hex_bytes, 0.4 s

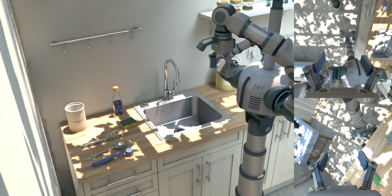R 707 752 1707, 6 78 -63, -77 43 46, 84. L 253 479 1067, 0 100 0, -38 0 92, 96. Base. Camera 1120, -3 47 88, 100 6 0

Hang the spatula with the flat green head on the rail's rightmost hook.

3EC9CD9A76C67385A5200800800800800800800000800800800
